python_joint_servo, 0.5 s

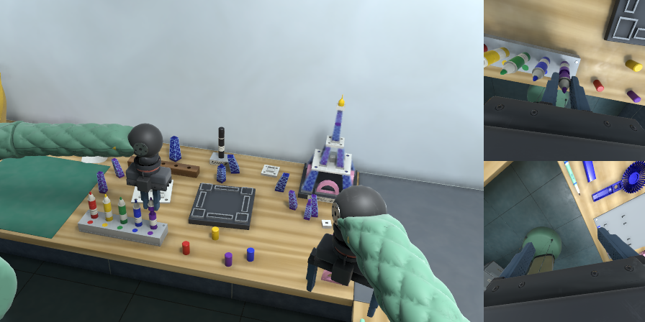R joints -3 115 19 124 -61 88 -141, 537 -442 1049, 0 0 -100, 0 -100 0, 110. L joints 96 45 -86 113 -83 96 -96, 701 147 914, 0 0 -100, 27 -96 0, 20. Torso joints 476. Base. Camera -110 -560 1767, 74 39 -55, 48 -87 3
right.servo_j([-0.054, 2.008, 0.331, 2.171, -1.066, 1.529, -2.466])
right.gripper.move(0.110)
left.servo_j([1.682, 0.780, -1.508, 1.969, -1.451, 1.667, -1.669])
left.gripper.move(0.020)
torso.move(0.476)
base.move(0.000, 0.000, 0.000)

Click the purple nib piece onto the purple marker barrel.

right.servo_j([-0.056, 2.009, 0.332, 2.170, -1.065, 1.528, -2.466])
left.servo_j([1.653, 0.782, -1.519, 1.975, -1.482, 1.646, -1.668])
left.gripper.move(0.000)
